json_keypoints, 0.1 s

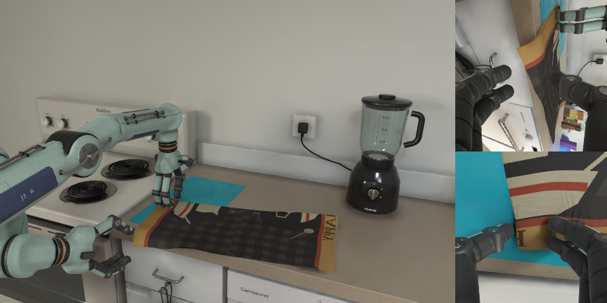R 819 -274 25, 6 0 -100, -100 0 -6, 46, tips 0 -36 177, 15 32 177, -15 33 177. L 529 -298 22, 89 -23 -39, 37 -10 92, 52, tips 0 38 176, 15 -36 178, -15 -37 178. Camera -138 -862 569, 88 35 -32, 38 -93 1
{"right": {"points": [811.5, -274.5, 145.1, 851.5, -274.3, 27.3, 786.0, -274.2, 23.3], "thumb": [0.0, -35.6, 176.6], "index": [15.2, 32.4, 177.1], "middle": [-15.2, 32.8, 177.0]}, "left": {"points": [421.6, -270.3, 68.4, 542.2, -301.2, 55.1, 515.4, -294.4, -11.0], "thumb": [0.0, 37.9, 176.5], "index": [15.2, -36.2, 178.1], "middle": [-15.2, -36.5, 177.9]}}

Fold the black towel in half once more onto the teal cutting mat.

{"right": {"points": [811.6, -274.9, 134.4, 852.3, -274.6, 16.6, 784.6, -274.5, 12.7], "index": [15.2, 35.4, 178.1], "middle": [-15.2, 34.7, 177.6]}, "left": {"points": [422.1, -270.5, 67.7, 542.7, -301.3, 54.3, 515.8, -294.5, -11.8], "thumb": [0.0, 38.1, 176.4], "index": [15.2, -36.4, 178.1], "middle": [-15.2, -37.0, 177.9]}}
